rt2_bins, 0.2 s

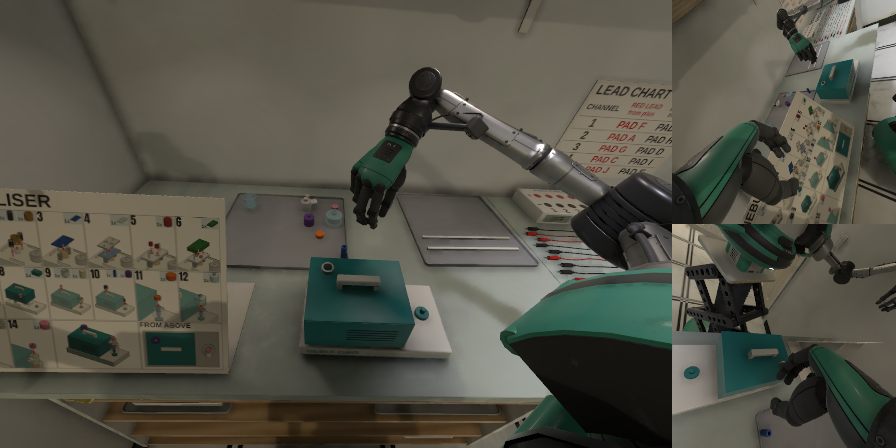R 406 -315 1027, 1 1 -100, -31 95 0, 26, tips 15 26 124, 23 67 125, 6 67 125, -10 40 66, -21 40 59. L 494 194 1179, -2 0 -100, -31 95 1, 38, tips 15 -20 124, 24 -73 125, 6 -73 125, -10 -40 66, -22 -39 59. Base. Head -31 33. Camera 131 -45 1308, 65 -43 -63, -50 -86 6

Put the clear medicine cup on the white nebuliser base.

0 143 111 134 127 130 82 186 128 128 128 128 128 128 128 128 128 128 128 128 128 128 128 128 128 128 128 128 128 154 128 128 128 128 128 128 128 128 128 128 128 128 128 128 128 128 128 128 128 128
